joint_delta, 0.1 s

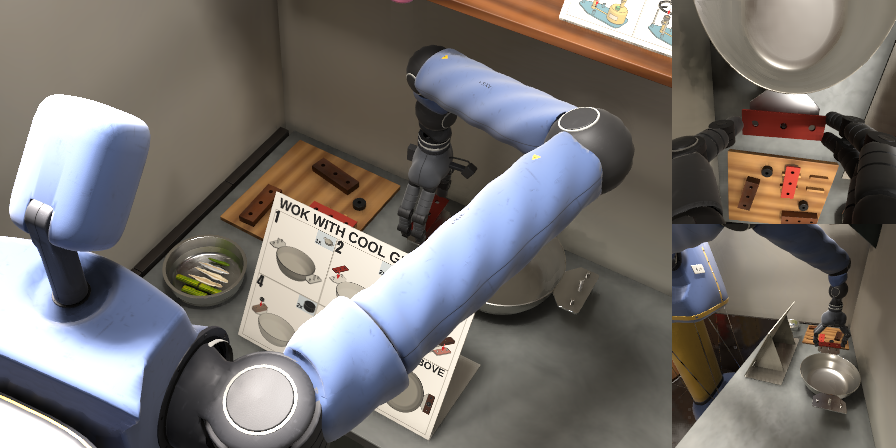R joints 101 26 -117 88 -68 10 -25, 852 -141 118, 1 1 -100, -100 6 -1, 106, tips 0 -65 177, 15 63 178, -15 63 178. Torso joints 715. Base. Camera -450 -597 1549, 61 31 -73, 44 -90 -1

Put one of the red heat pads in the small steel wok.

R498499500498501499499485t500507500i500495500m500496500 B500500500
